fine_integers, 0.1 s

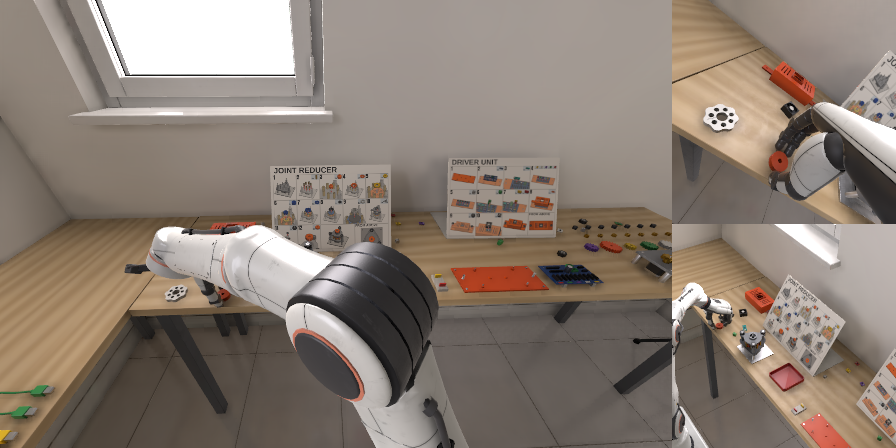R 540 455 21, 0 1 -100, 100 0 0, 38, tips 21 33 177, 34 93 178, 9 91 178, -14 57 93, -30 55 84. Base. Camera 29 154 586, 83 -4 -56, -5 -100 0
53960,45474,2089,-22177,-22108,-94,3785,2073,3262,17670,3389,9299,17770,879,9056,17775,-1361,5669,9334,-3027,5546,8415,0,0,0

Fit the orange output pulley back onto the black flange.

54082,45439,1967,-22201,-22139,-135,1992,2174,3907,17675,3389,8901,17769,879,8558,17775,-1362,5668,9340,-3011,5557,8369,5,4,-1
